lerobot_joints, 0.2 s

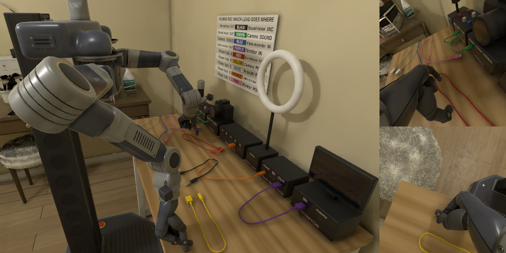R joints 97 95 -140 114 -132 51 50, 252 -495 25, 61 -35 -71, -77 -3 -64, 0, tips 30 55 118, 19 39 120, 6 45 63, -10 43 56, -22 42 51. L joints 5 80 -110 82 -110 101 4, 451 77 58, 23 -6 -97, 15 -98 9, 42, tips 15 -8 118, 15 -86 119, 6 -44 74, -10 -40 66, -21 -39 59. Torso joints 578. Base. Camera 131 -900 567, 27 87 -43, 96 -29 0
{"right_j1.pos": 97.3, "right_j2.pos": 94.5, "right_j3.pos": -140.3, "right_j4.pos": 113.9, "right_j5.pos": -132.4, "right_j6.pos": 50.7, "right_j7.pos": 50.3, "right_grip.pos": 0, "right_thumb_x.pos": 30.0, "right_thumb_y.pos": 55.2, "right_thumb_z.pos": 118.2, "right_index_x.pos": 18.9, "right_index_y.pos": 38.8, "right_index_z.pos": 120.3, "right_middle_x.pos": 6.4, "right_middle_y.pos": 44.9, "right_middle_z.pos": 62.9, "right_ring_x.pos": -10.1, "right_ring_y.pos": 42.9, "right_ring_z.pos": 56.1, "right_little_x.pos": -21.8, "right_little_y.pos": 41.6, "right_little_z.pos": 50.7, "left_j1.pos": 5.4, "left_j2.pos": 79.5, "left_j3.pos": -109.7, "left_j4.pos": 82.0, "left_j5.pos": -109.7, "left_j6.pos": 101.1, "left_j7.pos": 4.3, "left_grip.pos": 44, "left_thumb_x.pos": 14.7, "left_thumb_y.pos": -7.7, "left_thumb_z.pos": 118.1, "left_index_x.pos": 14.6, "left_index_y.pos": -86.3, "left_index_z.pos": 119.0, "left_middle_x.pos": 6.5, "left_middle_y.pos": -43.8, "left_middle_z.pos": 74.3, "left_ring_x.pos": -10.1, "left_ring_y.pos": -40.2, "left_ring_z.pos": 66.0, "left_little_x.pos": -21.1, "left_little_y.pos": -39.4, "left_little_z.pos": 59.4, "t1.pos": 577.9, "forward.pos": 0.0, "left.pos": 0.0, "turn_left.pos": 0.0}

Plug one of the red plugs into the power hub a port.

{"right_j1.pos": 97.3, "right_j2.pos": 94.5, "right_j3.pos": -140.3, "right_j4.pos": 113.9, "right_j5.pos": -132.4, "right_j6.pos": 50.7, "right_j7.pos": 50.3, "right_grip.pos": 0, "right_thumb_x.pos": 21.6, "right_thumb_y.pos": 77.1, "right_thumb_z.pos": 104.8, "right_index_x.pos": 24.5, "right_index_y.pos": 14.5, "right_index_z.pos": 102.5, "right_middle_x.pos": 6.3, "right_middle_y.pos": 44.7, "right_middle_z.pos": 63.1, "right_ring_x.pos": -10.7, "right_ring_y.pos": 43.0, "right_ring_z.pos": 55.4, "right_little_x.pos": -21.1, "right_little_y.pos": 41.8, "right_little_z.pos": 51.3, "left_j1.pos": 3.1, "left_j2.pos": 81.2, "left_j3.pos": -111.8, "left_j4.pos": 83.5, "left_j5.pos": -113.1, "left_j6.pos": 99.6, "left_j7.pos": 0.9, "left_grip.pos": 44, "left_thumb_x.pos": 14.6, "left_thumb_y.pos": -7.6, "left_thumb_z.pos": 118.1, "left_index_x.pos": 15.0, "left_index_y.pos": -86.6, "left_index_z.pos": 118.9, "left_middle_x.pos": 6.5, "left_middle_y.pos": -43.8, "left_middle_z.pos": 74.5, "left_ring_x.pos": -10.2, "left_ring_y.pos": -40.3, "left_ring_z.pos": 65.9, "left_little_x.pos": -21.5, "left_little_y.pos": -39.4, "left_little_z.pos": 58.9, "t1.pos": 577.9, "forward.pos": 0.0, "left.pos": 0.0, "turn_left.pos": 0.0}
